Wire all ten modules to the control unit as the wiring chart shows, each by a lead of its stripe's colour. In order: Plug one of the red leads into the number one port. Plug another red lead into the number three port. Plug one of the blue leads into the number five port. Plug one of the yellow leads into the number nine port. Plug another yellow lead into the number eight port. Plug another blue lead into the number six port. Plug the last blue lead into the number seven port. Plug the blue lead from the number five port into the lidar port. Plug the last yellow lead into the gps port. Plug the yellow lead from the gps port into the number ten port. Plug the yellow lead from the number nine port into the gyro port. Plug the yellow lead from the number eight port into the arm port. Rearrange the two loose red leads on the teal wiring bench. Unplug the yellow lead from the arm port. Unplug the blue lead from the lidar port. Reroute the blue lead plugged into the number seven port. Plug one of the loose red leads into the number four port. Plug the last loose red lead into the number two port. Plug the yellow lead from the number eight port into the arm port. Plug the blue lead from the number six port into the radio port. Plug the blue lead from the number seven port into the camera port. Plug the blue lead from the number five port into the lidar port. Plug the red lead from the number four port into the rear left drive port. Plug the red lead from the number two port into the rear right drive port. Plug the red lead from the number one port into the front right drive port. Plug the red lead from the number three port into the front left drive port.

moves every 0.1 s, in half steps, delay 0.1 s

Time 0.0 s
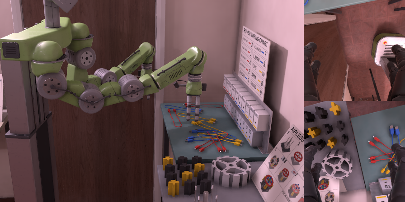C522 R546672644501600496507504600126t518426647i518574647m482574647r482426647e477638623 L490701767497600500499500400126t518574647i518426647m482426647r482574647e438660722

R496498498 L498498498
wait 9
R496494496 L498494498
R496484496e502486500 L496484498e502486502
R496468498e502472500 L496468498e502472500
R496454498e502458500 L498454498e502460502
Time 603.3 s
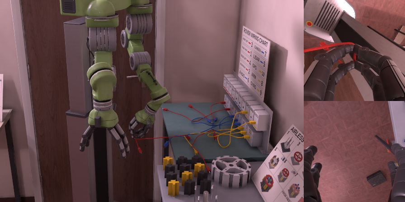C522 R459658532496600500597504475126t518426647i518574647m482574647r482426647e452623605 L472717677448585513419456461000t517502646i518494647m482496646r482504647e484641739

L494466506498500506500
L492468506
L490468504498500506500
L486468504498500508500
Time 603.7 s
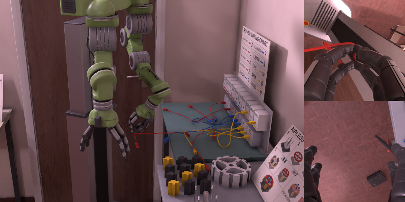C522 R460658532496600500597504475126t518426647i518574647m482574647r482426647e452623605 L471710678446583512420454461000t517502646i518494647m482496646r482504647e483641742

L484468502498500510500
L482470502498500510500
L478472500498500510500
L474472498498500510500
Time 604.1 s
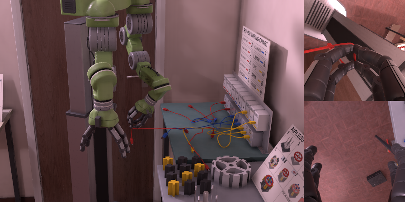C522 R460658532496600500597504475126t518426647i518574647m482574647r482426647e452623605 L468703678441580510424449461000t518501646i518494647m482496646r482504647e482641743

L474472496498502512500i500543467
L474474498498502512500t501472480
L474476498496500510500
L476480498498500508500
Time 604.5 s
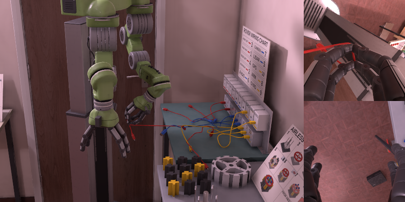C522 R460658532496600500597504475126t518426647i518574647m482574647r482426647e452623605 L465697678436576509427443461000t518501646i518492648m482496646r482503647e482641744

L480486498498502508500
L488492500
hold
L496498500
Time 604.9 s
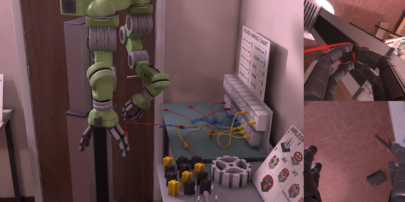C522 R459659532496600500597504475126t518426647i518574647m482574647r482426647e452623605 L462695677433574508429441462000t518501646i518493648m482496646r482503647e482641744

Le498538502
L494498502
hold
hold
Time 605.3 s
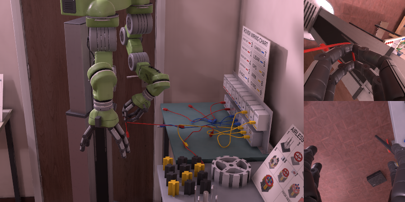C522 R460658532496600500597504475126t518426647i518574647m482574647r482426647e452623605 L462694677433574508429440462000t518501646i518493648m482496646r482503647e481643745

hold
hold
hold
hold
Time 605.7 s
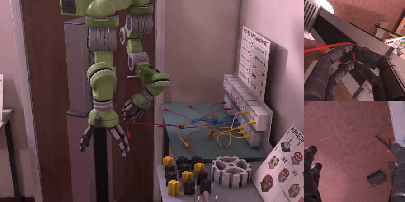C522 R460658532496600500597504475126t518426647i518574647m482574647r482426647e452623605 L462695678433574508429440462000t518501646i518493648m482496646r482503647e481643745

hold
hold
hold
hold
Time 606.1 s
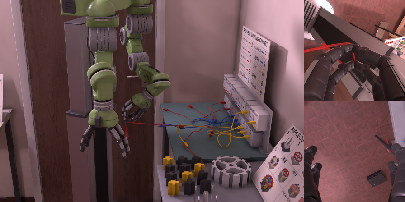C522 R460658532496600500597504475126t518426647i518574647m482574647r482426647e452623605 L462694678433574508429440462000t518501646i518493648m482496646r482503647e481643745

hold
hold
hold
hold
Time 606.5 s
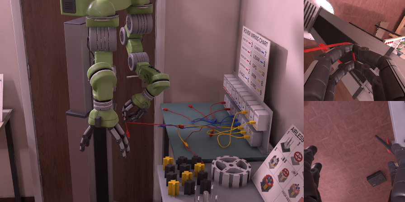C522 R460658532496600500597504475126t518426647i518574647m482574647r482426647e452623605 L462694678433574508429440462000t518501646i518493648m482496646r482503647e481643745

hold
hold
hold
hold
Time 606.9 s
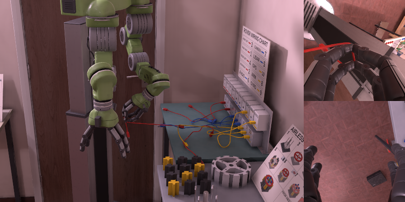C522 R460658532496600500597504475126t518426647i518574647m482574647r482426647e452623605 L462694678433574508429440462000t518501646i518493648m482496646r482503647e481643745

hold
hold
hold
hold
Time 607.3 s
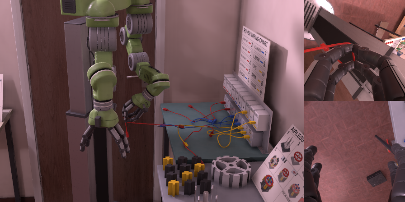C522 R460658532496600500597504475126t518426647i518574647m482574647r482426647e452623605 L462694678433574508429440462000t518501646i518493648m482496646r482503647e481643745

L500500500
L506500500498502498500
L514500498498502494500
L526500498500504490500
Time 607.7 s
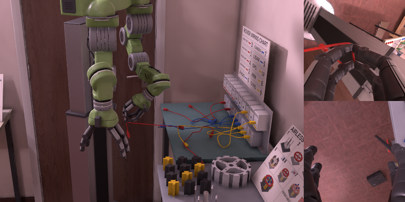C522 R459658532496600500597504475126t518426647i518574647m482574647r482426647e452623605 L463695677434575508429441462000t518501646i518493648m482496646r482503647e482643744

L540502497500504486500
L552502495498504484500
L562502495498506482500
L568502495500506478500
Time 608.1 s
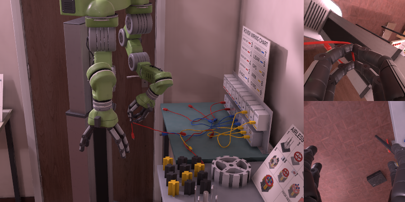C522 R459659532496600500597504475126t518426647i518574647m482574647r482426647e452623605 L473696676442581510422448465000t518501646i518493648m482496646r482503647e483642740

L568502495500506476500
L568502495498506476500
L570502497498506476500
L570502499498506478500
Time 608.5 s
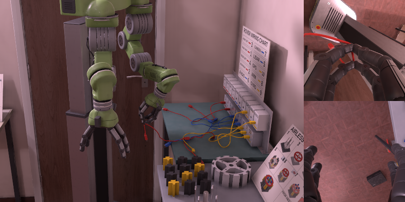C522 R459659532496600500597504475126t518426647i518574647m482574647r482426647e452623605 L488698675456589511414461469000t518501646i518493648m482496646r482503647e486642736

L568504509498506480500
L566504519498504482500
L565504527498504484500
L561506531498506488500
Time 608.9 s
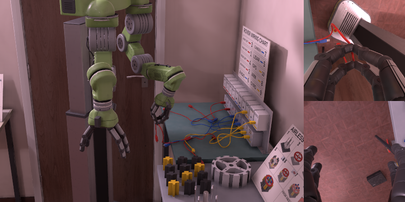C522 R459659532496600500597504475126t518426647i518574647m482574647r482426647e452623605 L502699676467594511409471472000t518501646i518493648m482496647r482503647e487643735

L561506535498506488500
L561506537498506488500
L561506537498504490500
L559506537500504490500
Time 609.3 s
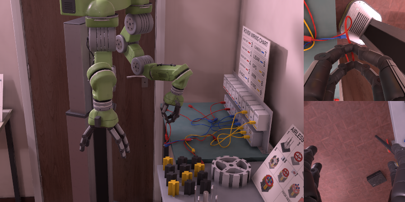C522 R459659532496600500597504475126t518426647i518574647m482574647r482426647e452623605 L517702684476596510405479477000t518501646i518493648m482496647r482503647e488647736

L557508539500506490500
L555512541500506492500e506508502
L547518547502506496500e506500502
L539524551506506498500e506498502
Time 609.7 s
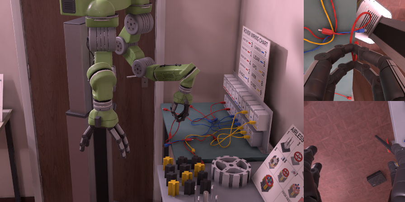C522 R459658532496600500597504475126t518426647i518574647m482574647r482426647e452622605 L530704692481598511403483480000t518501646i518493648m482496647r482503647e489648736

L531530555508506502500e506504502
L525532558508506504500e508506502
L519532554508506506500e506506502
L517528548508506504500e508506500
